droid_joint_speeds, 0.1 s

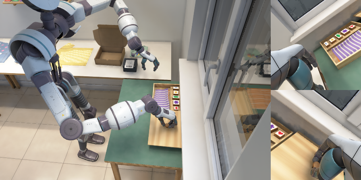R joints 53 36 -54 87 36 -61 33, 785 -180 106, 0 0 -100, 98 17 0, 17, tips 21 39 153, 30 76 154, 6 77 155. L joints 96 67 -120 121 29 -53 86, 576 318 141, 0 0 -100, -100 -9 0, 60, tips 22 -18 153, 29 -98 154, 6 -98 154. Torso joints 563. Camera 837 -1026 1270, -20 68 -71, 97 23 -5

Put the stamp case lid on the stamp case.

[0.00, -0.07, -0.01, 0.04, -0.08, -0.07, 0.08, 0.99, 0.000, 0.000, 0.000, 0.000, 0.000, 0.000, 0.000, 0.000, 0.000, 0.00, 0.01, 0.00, 0.00, 0.00, 0.01, 0.00, 0.49, 0.000, 0.000, 0.000, 0.000, 0.000, 0.000, 0.000, 0.000, 0.000, 0.000]
